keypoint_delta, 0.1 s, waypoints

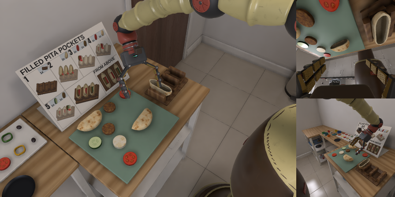R -16 699 595, 29 71 -64, 89 5 45, 132. Camera 1635, 0 78 63, 100 0 0

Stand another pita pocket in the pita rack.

R465513460560510498514503566
